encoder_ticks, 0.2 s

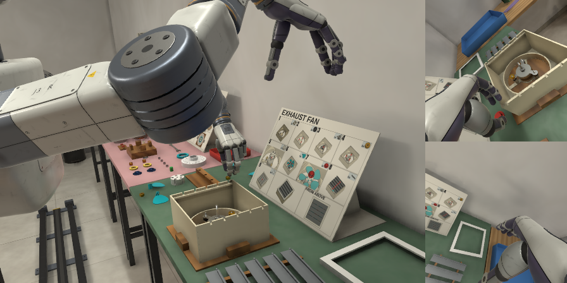R joints 101 29 -66 86 -114 99 -129, 623 -123 1260, 0 0 -100, 100 0 0, 96, tips 15 -12 123, 21 106 124, 4 106 125, -13 107 122, -28 104 102. L joints 48 51 -44 88 97 -75 -57, 550 255 937, 2 -4 -100, -19 98 -4, 29, tips 15 -25 124, 23 -69 125, 6 -69 125, -10 -40 66, -22 -39 59. Torso joints 729. Base. Camera 353 -763 1346, 14 95 -29, 98 -17 -8
3193,2375,1301,3030,753,3169,578,96,15,-12,123,21,106,124,4,106,125,-13,107,122,-28,104,102,2589,2634,1545,3049,3149,1195,1404,29,15,-25,124,23,-69,125,6,-69,125,-10,-40,66,-22,-39,59,729,0,0,2048

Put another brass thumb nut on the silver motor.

3193,2374,1301,3029,752,3169,578,96,15,-12,123,21,106,124,4,106,125,-13,107,122,-28,104,102,2560,2680,1577,2999,3164,1220,1387,29,14,-24,124,23,-69,125,7,-69,125,-10,-40,65,-21,-39,59,729,0,0,2048
